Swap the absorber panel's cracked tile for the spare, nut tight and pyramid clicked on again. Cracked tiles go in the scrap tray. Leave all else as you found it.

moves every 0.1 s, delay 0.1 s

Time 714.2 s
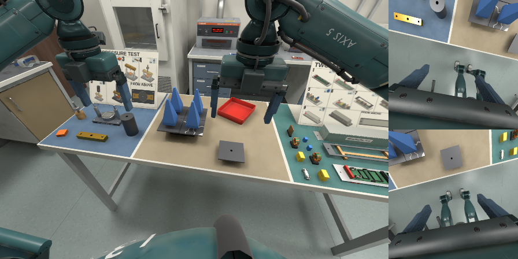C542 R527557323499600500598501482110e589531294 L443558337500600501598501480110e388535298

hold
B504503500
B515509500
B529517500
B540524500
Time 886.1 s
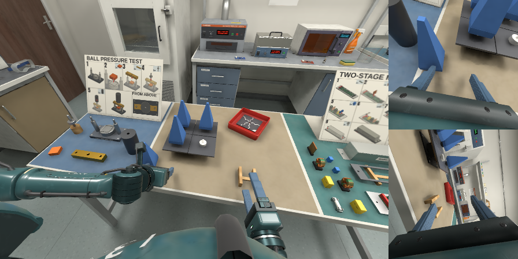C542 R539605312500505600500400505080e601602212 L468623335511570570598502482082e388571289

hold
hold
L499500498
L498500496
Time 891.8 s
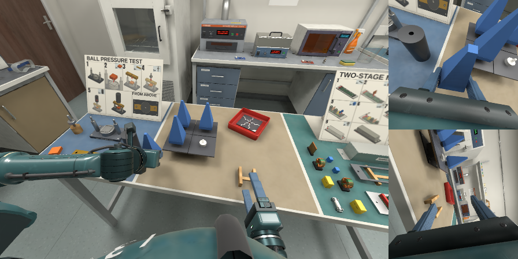C542 R541605310501505600500400505080e601602209 L465609339508570571599501488055e386563289

L524492496500501500500
L525493496500501500500
L525494497500501500500
L524494497500501500500
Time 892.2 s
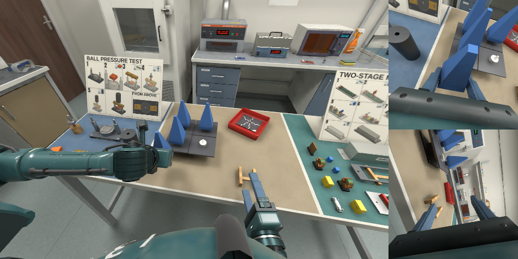C542 R539605312500505600500400505080e601602212 L473605339509570571599501486055e393567297

L524494497500501500500
L524493496500501500500e524505516
L524493496500501500500e525504515
L525493496500502500500e526504514
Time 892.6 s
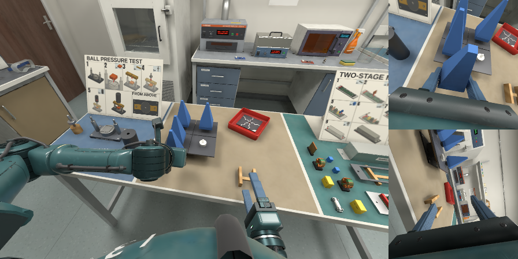C542 R539605312500505600500400505080e601602212 L484602337510570571599501485055e404571304

L525494497e526505512
L523495499500501500500e525503511
L522496503
L520497507
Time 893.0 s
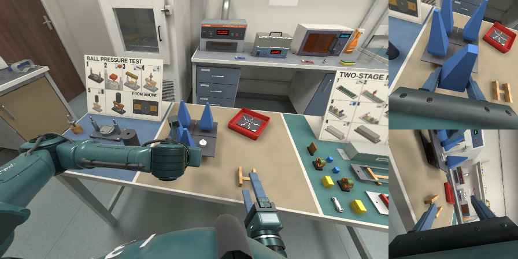C542 R537610311500505600500400505080e599607210 L493604335511570571599501483055e413577309

L518498513
L516500517
L514501520
L511502522
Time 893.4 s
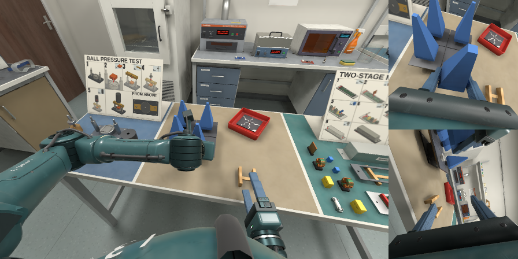C542 R539605312500505600500400505080e600602212 L503599341511570570599502483055e423573313

L508503523
L507504523e503495503
L505504521
L504504519
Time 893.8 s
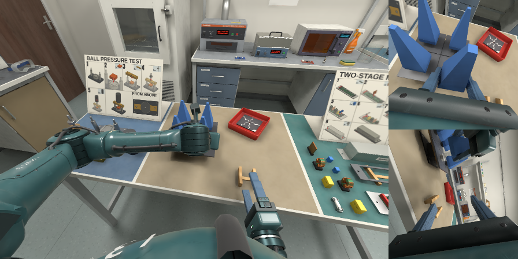C542 R539605312500505600500400505080e601602212 L507600351511570570599501483055e426572314

L503502514
L501501510
R500500500 L500501505
hold
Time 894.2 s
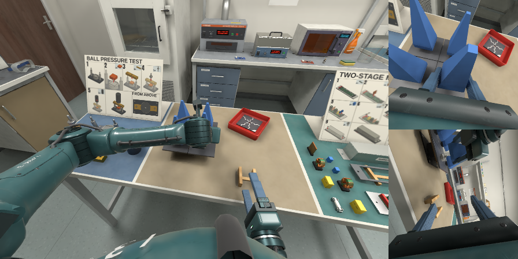C542 R537610311500505600500400505080e599607210 L506606357511570570599501483055e425576313

L500500500
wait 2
L500501500500501500500
L501503500
L500505500
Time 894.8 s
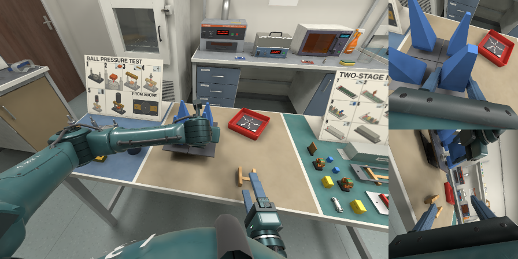C542 R537610311500505600500400505080e599607210 L506607357512570570598501482055e425576313

L500506500
L500506500
L500505500
L500504500
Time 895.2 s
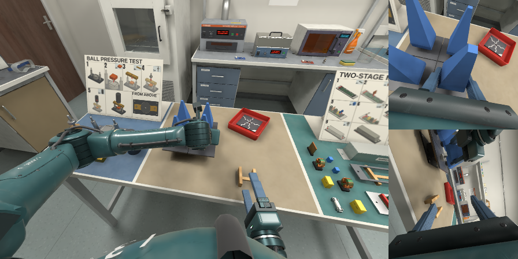C542 R537610311500505600500400505080e599607210 L507609357512570570598501482055e425577313

L500503500
L500503500
L500503500
L500502500
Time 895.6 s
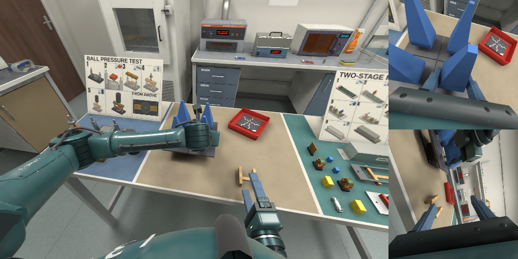C542 R537610311500505600500400505080e599607210 L507611357512570570598501482055e425578313

L500502500
L500502500
L500502500
L500502500
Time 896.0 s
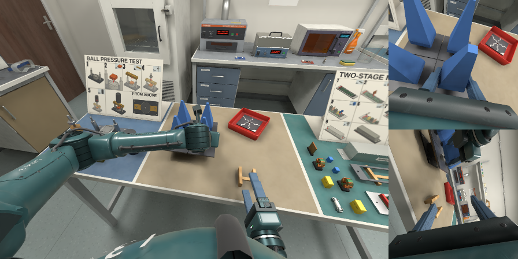C542 R537610311500505600500400505080e599607210 L507611357512570570598501482055e425578312

L500502499
L500502499
L500502500
L500502501
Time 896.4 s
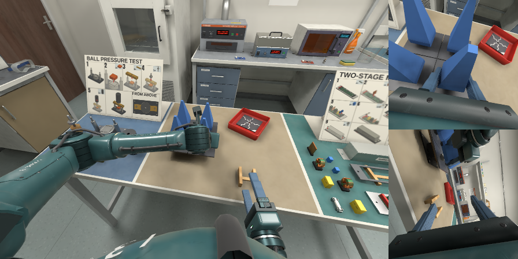C542 R537610311500505600500400505080e599607210 L507612357512570570598501482055e425579312

L500502500
L500503500
hold
L499502500
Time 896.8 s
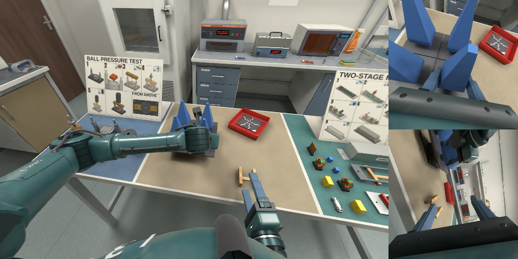C542 R537610311500505600500400505080e599607210 L507613357512570570598501482055e425579312

hold
hold
L500502500
hold
hold
hold
hold
hold
hold
hold
L500501500
L500500500
hold
L500499500
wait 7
L500500500500500500529
hold
hold
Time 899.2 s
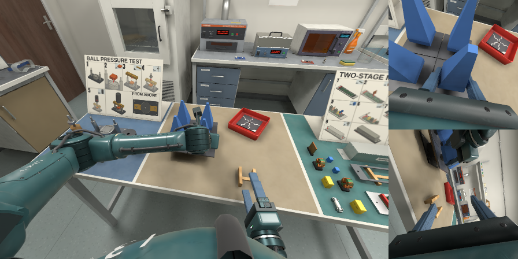C542 R537610311500505600500400505080e599607210 L507613357512570570598502482059e425579312

hold
hold
hold
hold
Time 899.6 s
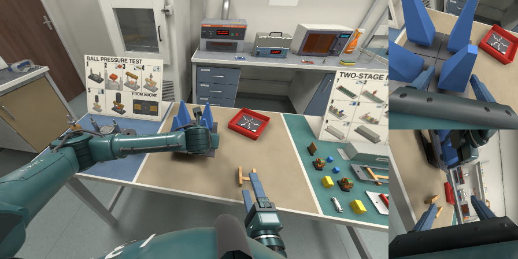C542 R537610311500505600500400505080e599607210 L507613357512570570598501482084e425579312

hold
L499500497
L499499493
L498497488e497498500
L497496484e496498500
L496496481e496501499
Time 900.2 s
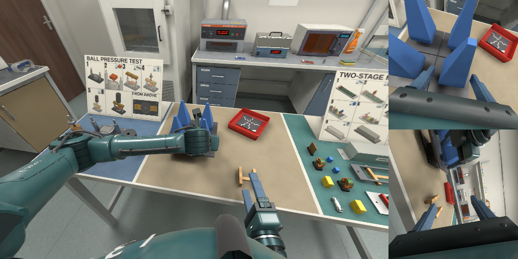C542 R537610311500505600500400505080e599606210 L506613354512570570598501482084e424579312

L496496479e497503498
L496495478e498502498
L497495478e499502499
L496495478e499502499
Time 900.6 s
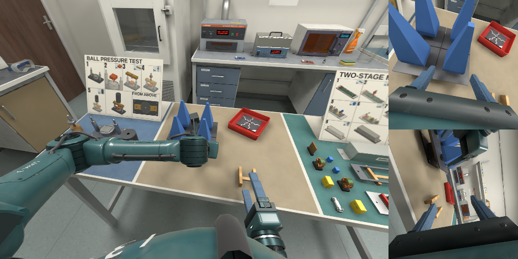C542 R537610311500505600500400505080e599606210 L504610345512570570598501482084e423579311

L494495479499500500503
L490495481497500501500
L487495484494500501505
L484494487492500501500
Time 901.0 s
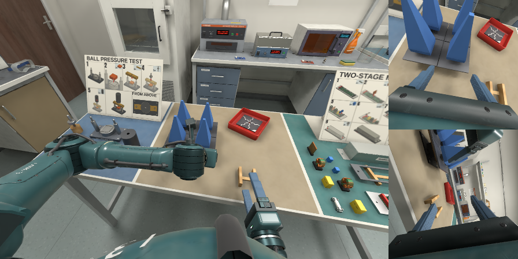C542 R539605312500505600500400505080e601602212 L503604337512571569598501482087e423575311

L482494489491500502505
L480494489491500502500
L480494489491500502504
L480494489490500502500
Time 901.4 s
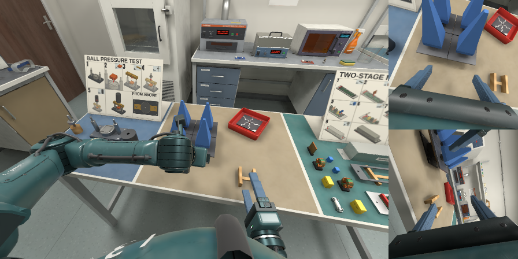C542 R539605312500505600500400505080e601602212 L495601331510580559598501481097e417574310

L480494489490500502505
L480494489490500502500e483489497
L479494489490500502503e481483498
L482494490491500502500e482480499
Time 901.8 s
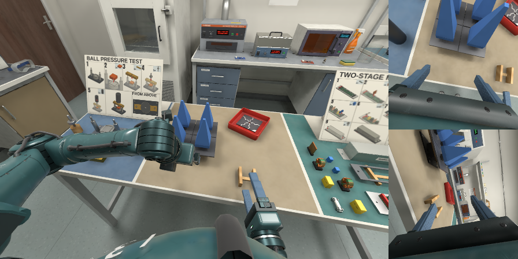C542 R539605312500505600500400505080e601602212 L486598326508588547598501481106e410570308

L485495492492500502500e484480499
L488496494494500501500e488486498
L491497495496500501500
hold
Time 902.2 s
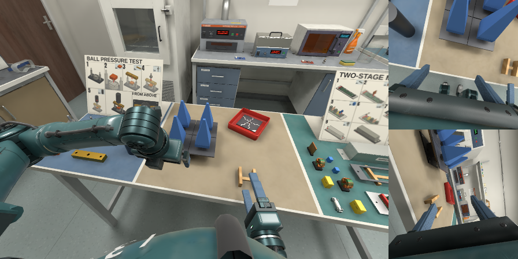C542 R537610311500505600500400505080e599607210 L478601321506593536598501481109e401567306

hold
hold
hold
hold
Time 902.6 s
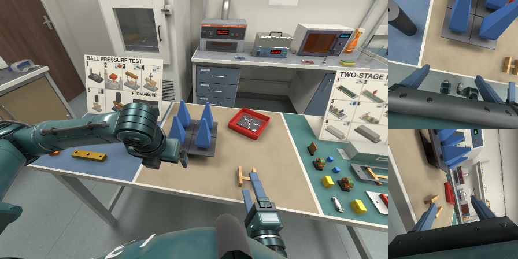C542 R539605312500505600500400505080e601602212 L478595322506594535598501480109e402562307

hold
hold
hold
hold
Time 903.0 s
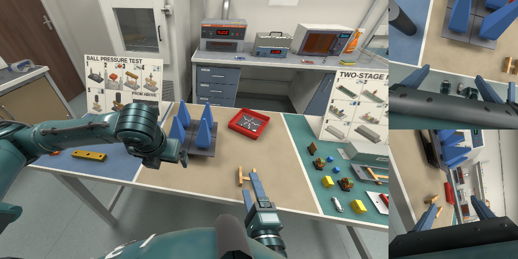C542 R539605312500505600500400505080e601602212 L478596322506594535598501481109e402562307

hold
hold
hold
hold
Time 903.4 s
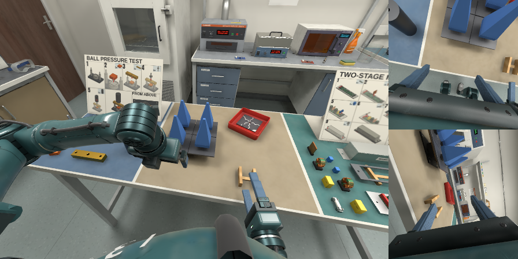C542 R539605312500505600500400505080e601602212 L478596322506594535598501481109e402562307

done
